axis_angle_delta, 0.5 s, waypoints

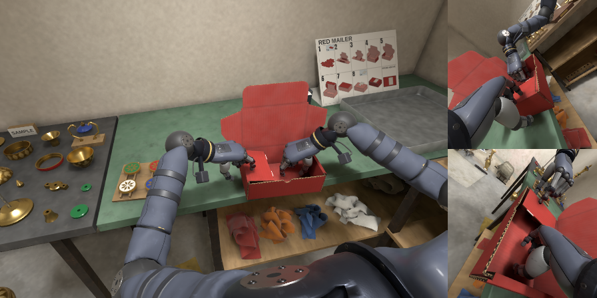R 556 -42 858, 16 -1 -99, 19 98 2, 27, tips 13 18 124, 15 76 126, 6 44 74, -10 40 67, -21 39 60. L 542 137 917, 14 -30 -94, -8 95 -31, 33, tips 15 -15 125, 15 -83 125, 6 -43 74, -10 -40 66, -21 -39 60. Base. Camera 11 282 1444, 77 -14 -62, -22 -98 -4

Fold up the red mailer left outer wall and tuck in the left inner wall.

right position: -0.1 -0.1 -1.5; rotation: 0.61 0.79 -0.10 1.4; gripper: 2.8; thumb: 1.3 -0.1 0.1; index: 0.0 0.0 0.0; middle: 0.0 0.0 -0.1; ring: 0.0 0.0 0.0; little: 0.0 0.0 0.0
left position: 0.4 -3.2 -2.0; rotation: 0.96 0.24 0.14 4.1; gripper: 2.2; thumb: 0.0 -0.7 -0.1; index: 0.1 0.9 0.0; middle: 0.0 0.0 -0.3; ring: 0.0 0.0 -0.2; little: 0.0 0.0 -0.1
base: 0.0 0.0 0.0
